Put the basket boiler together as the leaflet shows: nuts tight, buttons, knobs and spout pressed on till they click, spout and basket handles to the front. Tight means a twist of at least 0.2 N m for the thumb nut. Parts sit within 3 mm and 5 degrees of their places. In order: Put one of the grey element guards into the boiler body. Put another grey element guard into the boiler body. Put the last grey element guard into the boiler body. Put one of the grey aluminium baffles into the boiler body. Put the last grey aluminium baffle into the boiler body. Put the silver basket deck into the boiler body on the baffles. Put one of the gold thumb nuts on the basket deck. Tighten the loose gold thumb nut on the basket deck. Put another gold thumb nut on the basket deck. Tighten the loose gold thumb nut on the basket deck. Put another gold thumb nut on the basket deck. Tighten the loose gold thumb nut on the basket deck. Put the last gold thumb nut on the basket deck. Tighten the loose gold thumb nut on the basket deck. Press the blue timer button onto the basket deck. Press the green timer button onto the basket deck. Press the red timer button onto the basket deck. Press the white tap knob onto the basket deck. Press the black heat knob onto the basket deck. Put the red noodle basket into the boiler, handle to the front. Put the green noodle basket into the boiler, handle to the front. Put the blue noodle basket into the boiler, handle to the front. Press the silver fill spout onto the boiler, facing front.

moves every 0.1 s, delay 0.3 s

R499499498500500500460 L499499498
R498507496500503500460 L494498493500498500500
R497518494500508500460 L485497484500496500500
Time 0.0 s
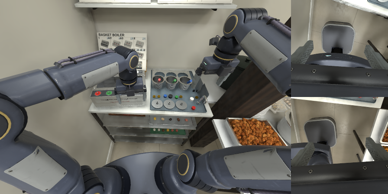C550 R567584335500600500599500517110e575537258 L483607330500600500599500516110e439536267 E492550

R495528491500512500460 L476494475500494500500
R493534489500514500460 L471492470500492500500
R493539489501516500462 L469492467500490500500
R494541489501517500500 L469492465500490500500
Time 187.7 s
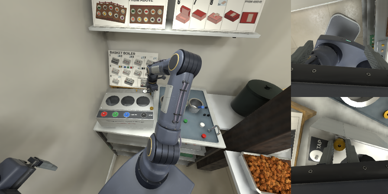C548 R511656395500600500537500407023e536554335 L424601247500600500537500593110e436543170 E453548

hold
hold
R500499499500500500514
hold
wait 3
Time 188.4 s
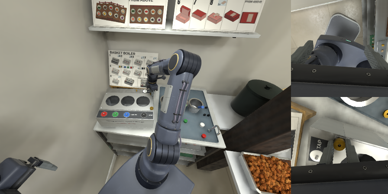C548 R511656395500600500536500407023e535554335 L424601247500600500537500593110e436543170 E453548

hold
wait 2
R502485498500502501500
R505471496500505502500
R513463489500509503500
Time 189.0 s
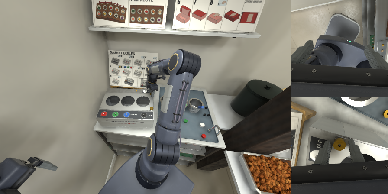C548 R511656395500600500536500407037e535554335 L424601247500600500537500593110e436543170 E453548

R522466479499512504505
R530474471499513505500
R535483465499511504500
R539489462499510503500
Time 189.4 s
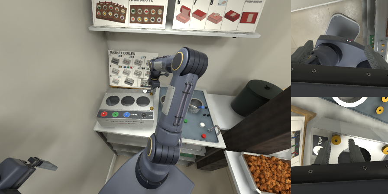C548 R515645392496600500527501404037e537549329 L424601247500600500537500593110e436543169 E453548

R539493462499509503497
R538496462500509504500
R537500463500510504500
R537509463499512504500
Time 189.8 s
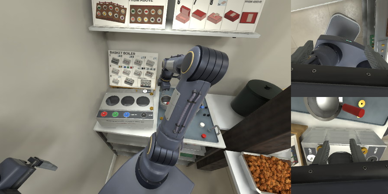C548 R528639381491600499513501401042e540541313 L424601247500600500537500593110e436543170 E453548

R534519468500513504500
R523533475500514505500
R508543485500514505500
R497549494500509503500
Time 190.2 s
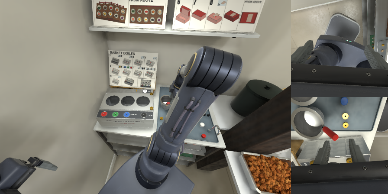C548 R544639366485599501497501400039e538537302 L424601247500600500537500593110e436543170 E453548

R492551499
R491550501
R491545501e516521533
R492538500
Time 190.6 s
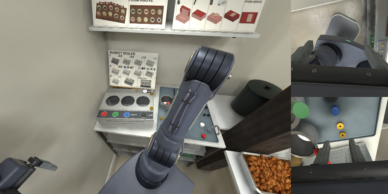C548 R549656359479598504479500402039e540540309 L424601247500600500537500593110e436543170 E453548

R493528500
R496514500
hold
R500499499
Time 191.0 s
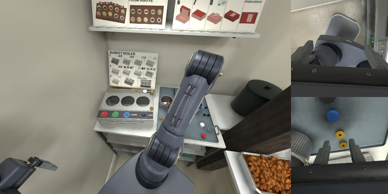C548 R545678359479598504479500402039e546549323 L424601247500600500537500593110e435543170 E453548

hold
R499502499
R498512499
R496522498
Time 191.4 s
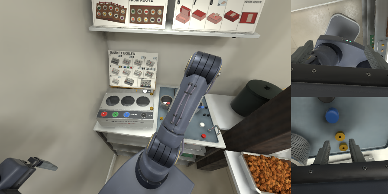C548 R545680359480598505479500402039e548551326 L424601247500600500537500593110e436543170 E453548

R496525498
R496521499
R498512500
hold
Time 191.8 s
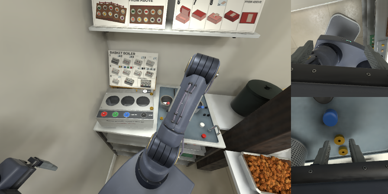C548 R544686359479598504479500402039e549554330 L424601247500600500537500593110e436543170 E453548

hold
R500499499500500500461
hold
R500499499
hold
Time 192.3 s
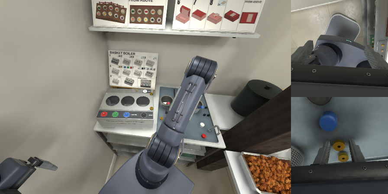C548 R543691359479598505479500402039e551559334 L424601247500600500537500593110e436543170 E453548

hold
hold
hold
hold
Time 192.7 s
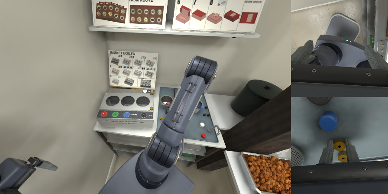C548 R543691359479598504479500402024e551559334 L424601247500600500537500593110e436543170 E453548

R502485498
R505469497
R508456496
R510449496
R511446497500499500500
R510446498500497500500
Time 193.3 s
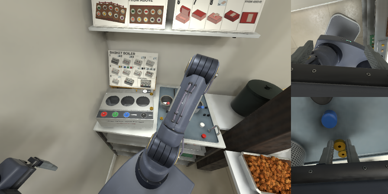C548 R544685358480598505479500402024e549554329 L424601247500600500537500593110e435543169 E453548

R499449500500491500500
R485452504500485500500
R470462509499484500500
R460473513499485500500
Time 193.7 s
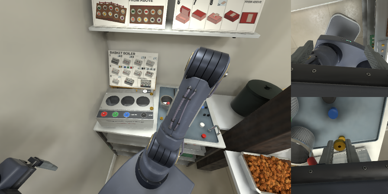C548 R548665358480598505480501402024e542542313 L424601247500600500537500593110e436543170 E453548

R453484514500487501500
R449490514500488501500
R447494515500489501500
R447495517500488500500
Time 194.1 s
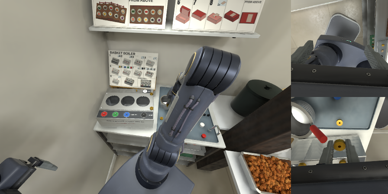C548 R538646361480598500502500400024e539538303 L424601247500600500537500593110e436543170 E453548

R449496518500488500500
R449496520501489500500
R450496519501489501500e498512529
R449495519500488501500
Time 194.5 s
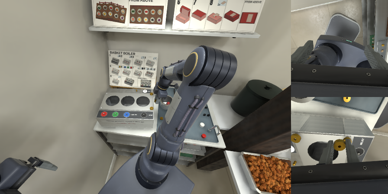C548 R518643366480598496517500402024e539539308 L424601247500600500537500593110e436543170 E453548

R448495517500488501500
R447495516501488500500
R447495515501489500500
R449495515500489500500
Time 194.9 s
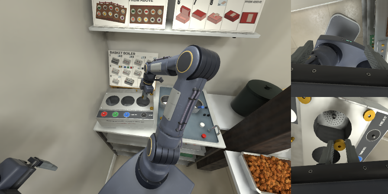C548 R494642375481598492536500407024e537544320 L424601247500600500537500593110e436543170 E453548

R449494515500489501500
R448493515500488501500
R448494515501488500500
R447495516501488500500e463528527
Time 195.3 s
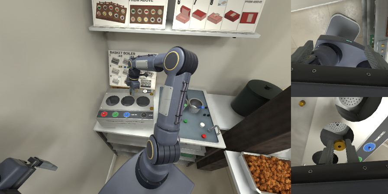C548 R471640381483598489551500414024e529551333 L424601247500600500537500593110e436543170 E453548

R448497517501489500500
R450499517500490501500
R450503517500489501500
R451509516501488500500
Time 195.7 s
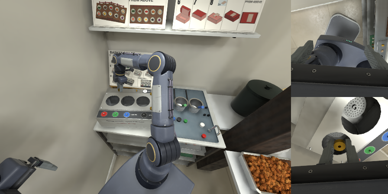C548 R452638387484598487564500423024e514561345 L424601247500600500537500593110e436543169 E453548

R459518513501486500500
R470524508501486501500
R485526504501490501500
R496523501501494500500
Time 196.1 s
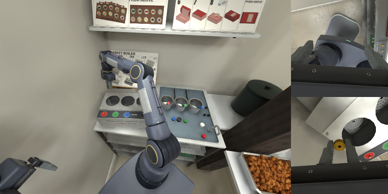C548 R427639395487598483577499437024e493577351 L424601247500600500537500593110e436544169 E453548

R501514499
hold
R501499499
hold
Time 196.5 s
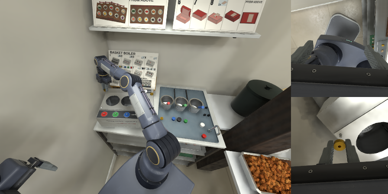C548 R419649397489598482586500449024e481590352 L425601247500600500537500593110e436544169 E453548

hold
R501500499
R502501499
R502502499
R501503499
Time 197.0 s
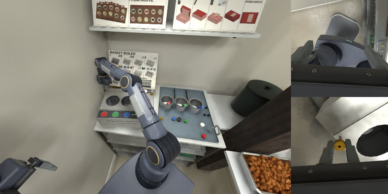C548 R419651397490598482586500450024e481591352 L424601247500600500537500593110e436544169 E453548

R501504498
R501505498
R501504499
R500505500
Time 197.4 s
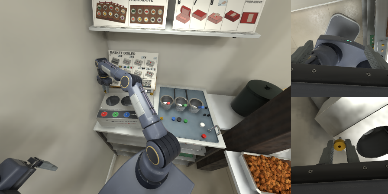C548 R419653397490598482586500450024e482591353 L424601247500600500537500593110e436544169 E453548

hold
R500500499
hold
hold
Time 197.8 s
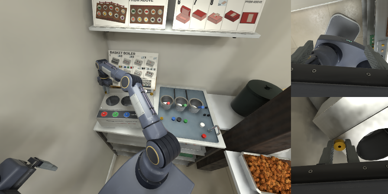C548 R420655397490598482586499450024e482592353 L424601247500600500537500593110e436544169 E453548

R499499499500500501515
R499499499500500501512
hold
hold
R501499499501499500500
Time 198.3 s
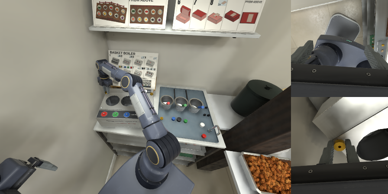C548 R420655397490598482586500449024e482591353 L424601247500600500537500593110e436543169 E453548

R502500499504496500500
R501500498508493501500
R500500498510492501500
R501500499510491501500
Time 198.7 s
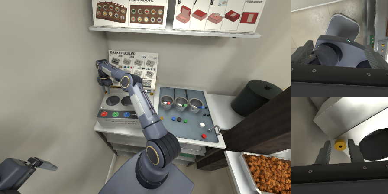C548 R419655397489598482587500450036e482591353 L424601247500600500537500593110e436544169 E453548

R500500499510491501500
R500499499510488501497
R500499499508472501500e507497501
R500499499507454500507
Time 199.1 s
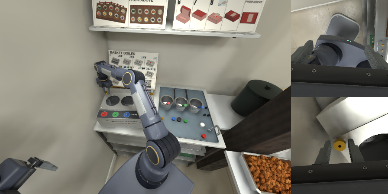C548 R419656396490599494592507461036e486584352 L424601247500600500537500593110e436544169 E453548

R501499500506445499500
R501499499506443499500
R501499499507443499500
R501499499507443499500e505507506
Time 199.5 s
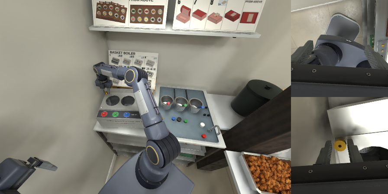C548 R419656396489599501599511501033e489581352 L424601247500600500537500593110e436544169 E453548

R501499499506444499500
R501501499506443499500
R501500499507443499500
R501499499507444499500
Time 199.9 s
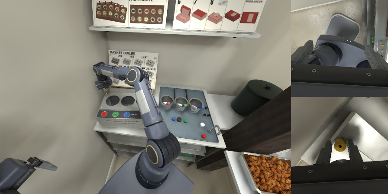C548 R419655396489599502567506574033e491583354 L424601247500600500537500593110e436544169 E453548

R501498499507444499500e504507504
R501499499506444499500
R501500499506444499500
R500499499507444499481
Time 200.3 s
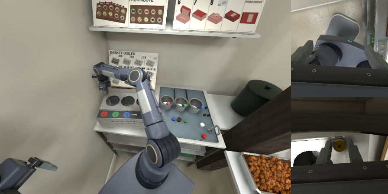C548 R419656396489599502490497599033e492586355 L424601247500600500537500593110e436544169 E453548

R501499499507443499500
R501499499506452500500e503508505
R500500499501489500500
R500500499496531501500
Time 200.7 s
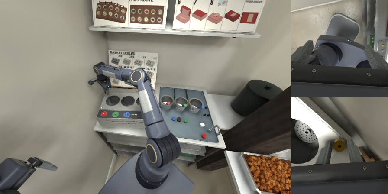C548 R419656396489599501426491567033e494588357 L424601247500600500537500593110e436544169 E453548

R500500499494552501500
R500500499494557501500
R500499499494558501500
R500499499493557501500
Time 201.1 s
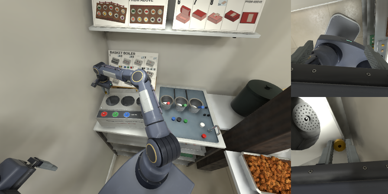C548 R419656396489599501410489542025e494589357 L424601247500600500537500593110e436544169 E453548

R500499499493557501500e496497497
R500499499494557501500
R500499499494558501500
R500499499493556502500
